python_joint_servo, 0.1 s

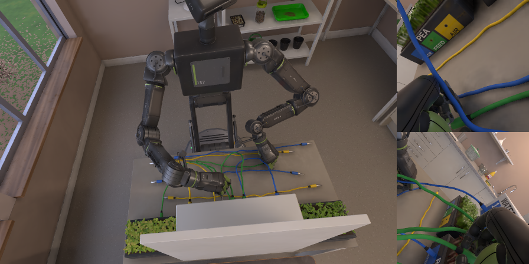R joints 51 18 -34 81 82 -74 -60, 549 -12 196, 21 32 -92, -5 95 31, 1, tips 18 35 106, 19 57 108, 6 45 63, -11 43 56, -22 41 51. L joints 27 47 -69 123 0 -97 85, 372 234 0, -1 20 -98, -93 -37 -6, 12, tips 17 -28 106, 18 -66 108, 6 -43 75, -10 -40 67, -21 -39 60. Torso joints 460. Base. Camera 830 -43 1035, -56 -4 -83, 7 99 -10
right.servo_j([0.885, 0.313, -0.599, 1.406, 1.426, -1.295, -1.046])
right.gripper.move(0.001)
right.move_thumb(0.018, 0.035, 0.106)
right.move_index(0.019, 0.057, 0.108)
right.move_middle(0.006, 0.045, 0.063)
right.move_ring(-0.011, 0.043, 0.056)
right.move_little(-0.022, 0.041, 0.051)
left.servo_j([0.470, 0.817, -1.201, 2.141, 0.001, -1.693, 1.489])
left.gripper.move(0.012)
left.move_thumb(0.017, -0.028, 0.106)
left.move_index(0.018, -0.066, 0.108)
left.move_middle(0.006, -0.043, 0.075)
left.move_ring(-0.010, -0.040, 0.067)
left.move_little(-0.021, -0.039, 0.060)
torso.move(0.460)
base.move(0.000, 0.000, 0.000)

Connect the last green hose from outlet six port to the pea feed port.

right.servo_j([0.885, 0.313, -0.599, 1.403, 1.426, -1.295, -1.047])
right.gripper.move(0.000)
right.move_thumb(0.020, 0.052, 0.095)
right.move_index(0.022, 0.039, 0.096)
right.move_middle(0.006, 0.044, 0.063)
right.move_little(-0.021, 0.040, 0.052)
left.servo_j([0.464, 0.811, -1.204, 2.124, -0.006, -1.677, 1.491])
left.move_middle(0.006, -0.044, 0.074)
left.move_ring(-0.010, -0.040, 0.066)
